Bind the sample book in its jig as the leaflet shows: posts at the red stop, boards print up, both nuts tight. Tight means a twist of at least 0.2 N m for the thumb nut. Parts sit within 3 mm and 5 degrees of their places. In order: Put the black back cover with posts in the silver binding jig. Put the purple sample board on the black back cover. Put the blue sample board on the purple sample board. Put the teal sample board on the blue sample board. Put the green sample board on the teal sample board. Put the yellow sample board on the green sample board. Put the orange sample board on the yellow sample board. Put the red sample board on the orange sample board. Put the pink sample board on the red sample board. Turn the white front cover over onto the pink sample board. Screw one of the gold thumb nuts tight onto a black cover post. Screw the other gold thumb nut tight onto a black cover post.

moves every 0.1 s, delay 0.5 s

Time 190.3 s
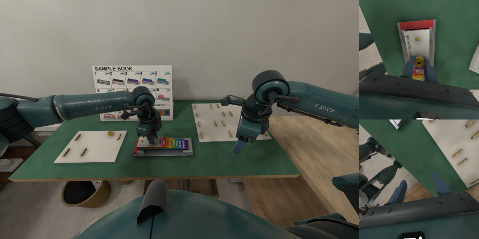C544 R553589311500600500546500589066e622547284 L473609330500600499537501593024e408543293

L500501500499544500500
L500501500499544500500
L500501500500545500500
L500501500500545500500
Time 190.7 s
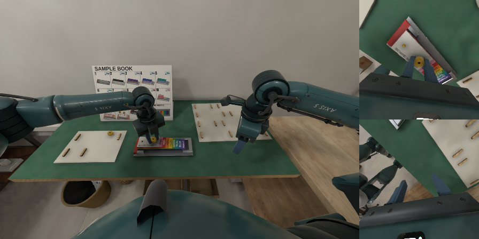C544 R553589311500600500546500589066e622547284 L472609330500600500587500549024e408543293

L500501500500543500500
L500501500500536500500
L500501500500527500500
L500501500500515500500
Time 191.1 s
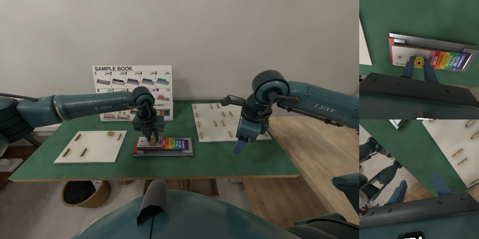C544 R553589311500600500546500589066e622547285 L472609330500600500599500484024e408543293

hold
hold
L500501500500500500514
L500501500500500500511
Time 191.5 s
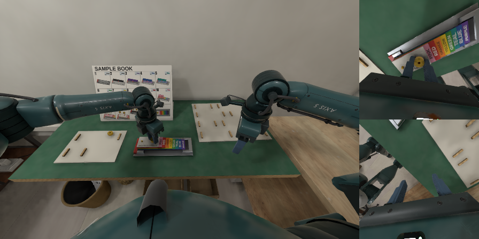C544 R553589311500600500546500589066e622547285 L472609330500600500576500435024e408543293

hold
L500500500
L500500500500498500500
L500500500500488500500e500497500
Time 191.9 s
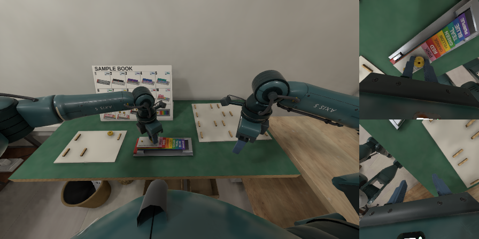C544 R553589311500600500546500589066e622547285 L472609330500600501567501425026e408543293

Re500503500 L500500500500476500500
L500500500500464500500
L500500500500455500500
L500499500500451500500
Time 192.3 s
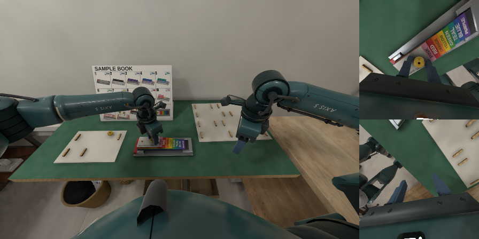C544 R553589311500600500546500589066e622547284 L472609330500600500567501426035e408543293

L500500500500450500500e501497501
Re500500500 L500500500500450500500
L501499500500450500500
L500500500500450500500
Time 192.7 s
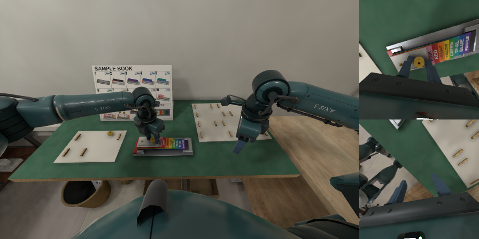C544 R553589311499600500546500589066e622548285 L472609330500600500592501460035e408543293

L500501500500450500500
L500500500500450500500
L500500500500450500500
L500500500500450500500
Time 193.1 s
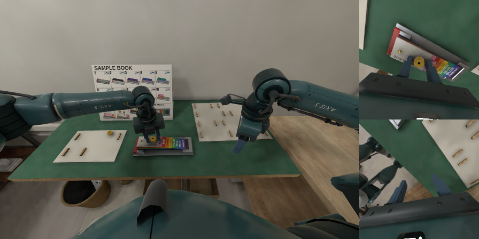C544 R553588312499600500546500589066e622547285 L472608329499600500594501534035e408541293

L500500500500450500500
L500500500500449500500
L500500500500450500500
L500500501500450500500
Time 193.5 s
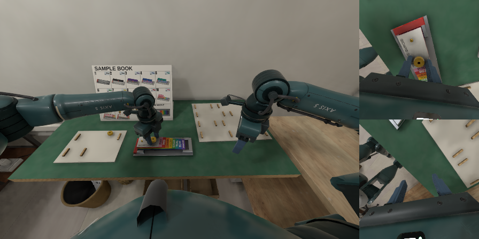C544 R553589311500600500546500589066e622547285 L473609329499600499544501590035e408542293

L500500501500450500500
L500500501500450500500
L500500500500451500500
L500500500500450500500
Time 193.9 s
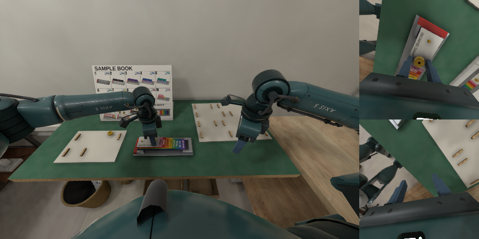C544 R553589311500600500546500589066e622547285 L473609329500600499469501595035e408543293

L500500500500449500500e500499500
L500500500500450501500
L500500500500450501500
L500501500500450500500
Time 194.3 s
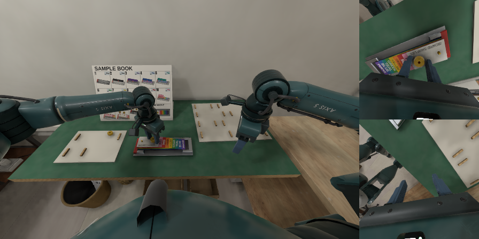C544 R553589311500600500546500589066e622547285 L473609330501600499412501548035e408544293

L499500500500450500500
L499500500500450500500
L499499500500450500500e499498500
L500499500500450500500
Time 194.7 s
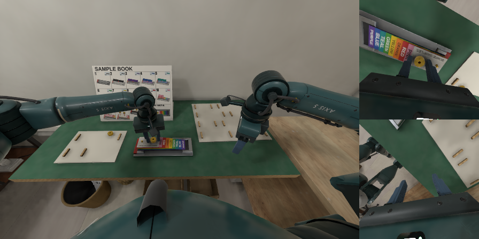C544 R553589311500600500546500589066e622548285 L473609330500600500403500474035e408545293

L500499500500452500500
L500500499500459500500
L500501499500470500500
L500501500500484500500
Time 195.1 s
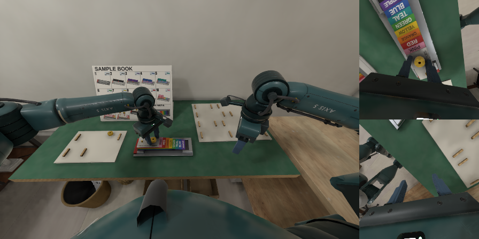C544 R553589311500600500546500589066e622548285 L473609330501600500448500414035e408546293

L500500500500494500500
hold
hold
hold
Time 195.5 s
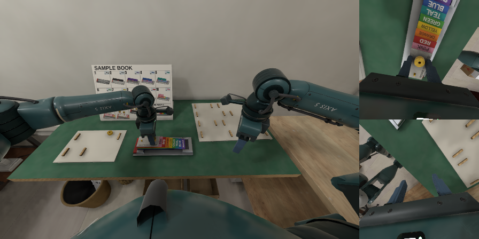C544 R553588311500600500546500589066e622547285 L472608330500600501511501401035e408545293

hold
L500499500500500500465
hold
hold
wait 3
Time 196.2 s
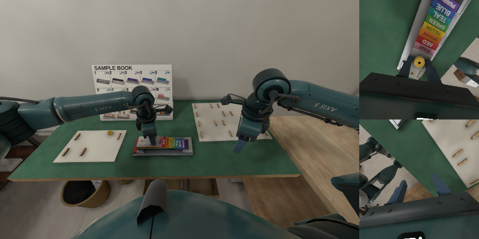C544 R553588311500600500546500589066e622547285 L472608330500600501521501402035e408545292

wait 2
L501500499500512500500
L501500499500524500500
L500500500500535500500
L500500500500544500500
L500500500500548500500
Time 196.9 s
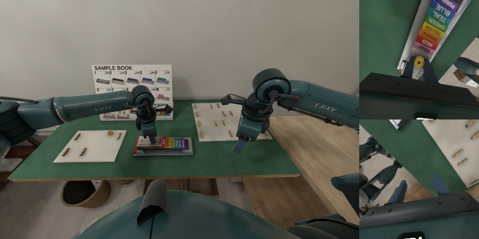C544 R553588311500600500546500589066e622547285 L472608330500600501521501402024e408545292

L500500500500548500500
L500500500500547500500
L500501500500548500500
L500500500500548500500
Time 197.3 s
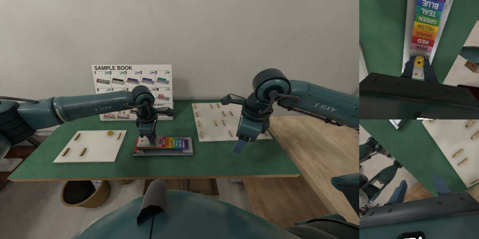C544 R553588311500600500546500589066e622547285 L473608330500600501489501401024e408545292

L500500500500548500500e501494501
L501501500500549500500
L501501500500549500500
L500501500500548500500
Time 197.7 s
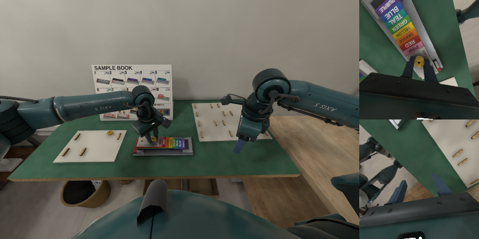C544 R553588311500600500546500589066e622547285 L473608330501600500426501433024e408545293

L500501500500548500500
L500501500500548500500
L500502500500546500500
L500502500500538500500
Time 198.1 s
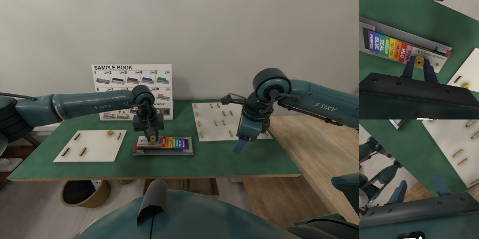C542 R549584315500600500547500588066e617544287 L469604335501600500400501502024e404539299

L500502500500529500500
L500502500500516500500
L500502500500505500500
hold
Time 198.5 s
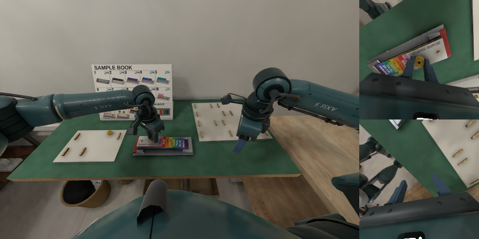C542 R549584315500600500547500588066e617544288 L469604335500600499427501569024e404539299

hold
hold
L500502500500506500500
L500502500500514500500
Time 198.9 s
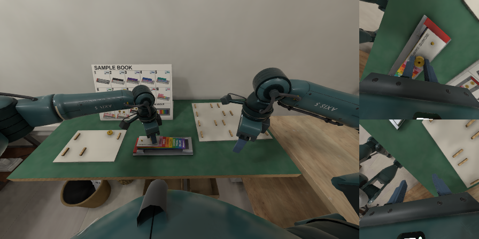C542 R549584315500600500547500588066e617544288 L469604335500600499463501593024e404539299

L500502500500521500500
L500502499500527500500
L500501499500529500500
L500501500500528500500
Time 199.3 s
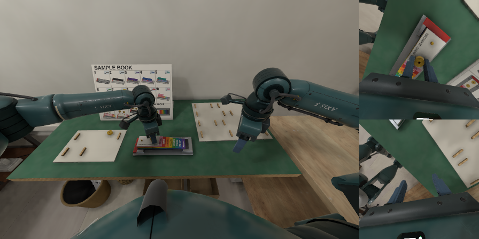C542 R549584315500600500547500588066e617544288 L469604335500600499466501594024e404539299

L500502500500524500500e500497500
L500502500500518500500
L500502500500510500500
hold
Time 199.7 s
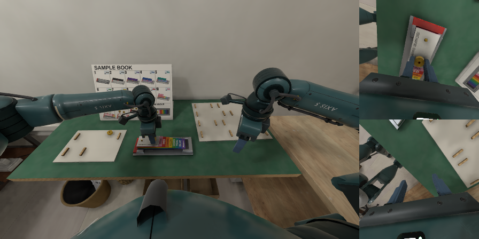C542 R549584315500600500547500588066e617544288 L469604334500600500500500600024e404539299

hold
hold
hold
L500502500500510500500
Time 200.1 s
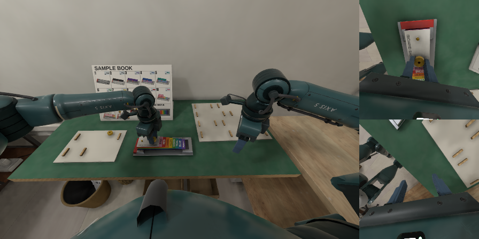C544 R553589312500600500546500589066e622547285 L473608329500600500530501595024e408542293

L499502499500522500500
L499502499500532500500
L499502499499540500500
L499502499499544500500
L499502499500545500500
L499502499500545500500
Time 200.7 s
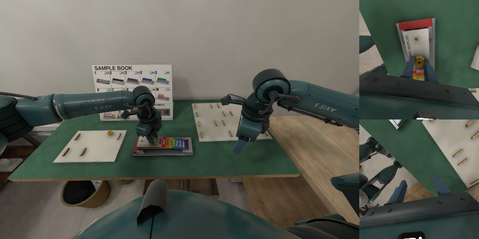C544 R553588311500600500546500589066e622547285 L473608329500600500537501593024e408542293

L499502499500545500500
L499501500499545500500
L499501500499545500500
L499502500500545500500
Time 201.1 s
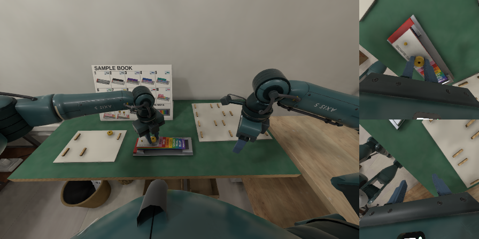C544 R553588311500600500546500589066e622547285 L473608329499600500582501558024e408542293

L499502500500544500500e500496500
L499502500500537500500
L499502500500527500500
L499502500500514500500
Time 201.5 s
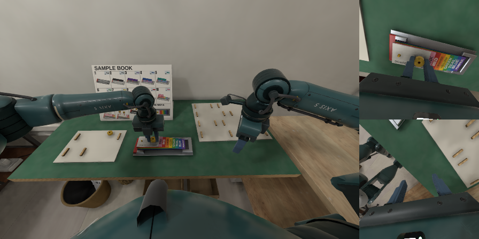C544 R553589311500600500546500589066e622547285 L472608329499600500600501493024e408542293

L499502500500505500500
hold
hold
hold
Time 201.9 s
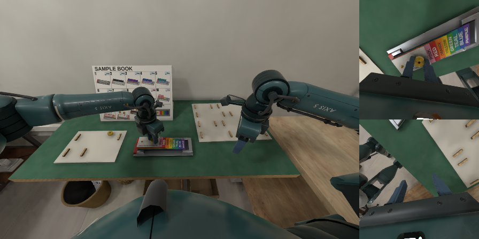C544 R553589311500600500546500589066e622547285 L472609330500600501576501435024e408542293

hold
hold
L499502500500499500514
L499502500500499500511
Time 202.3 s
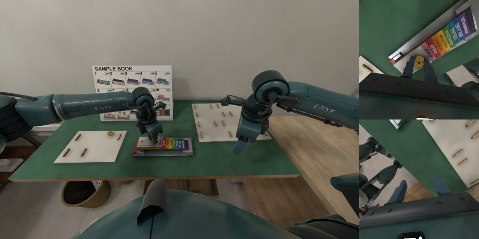C544 R553589311500600500546500589066e622548285 L472609330500600501566501425024e408542293

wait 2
L501499500500493500500
L501500500500482500500
L500500500500470500500
L500500500500459500500
L500500500500453500500
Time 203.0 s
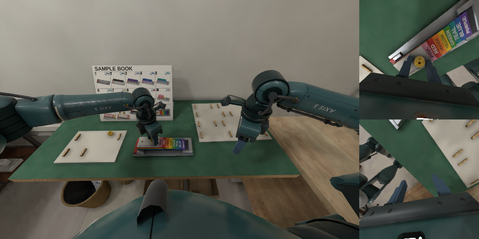C544 R553589311500600500546500589066e622547284 L472610330500600501567501425035e408542293

L501500499500451500500
L501499500500449500500
L501499500500449500500
L501500500500450500500e501497501
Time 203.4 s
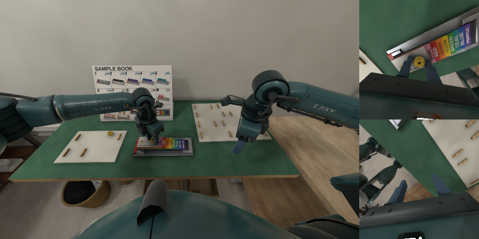C544 R553589311500600500546500589066e622547285 L472610330500600501584501445035e408543293

L501501500500450500500
L500500500500450500500
L500499500500450500500
L500500501500450500500
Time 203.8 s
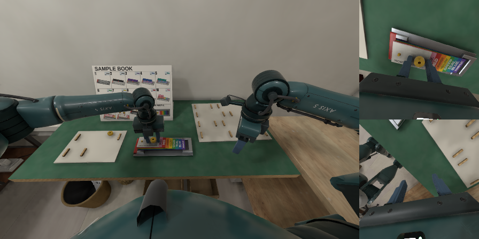C544 R553589311500600500546500589066e622547285 L472609329499600500599501516035e408543293

L501500502500450500500
L501500501500451500500
L500500501500450500500
L499499501500449500500
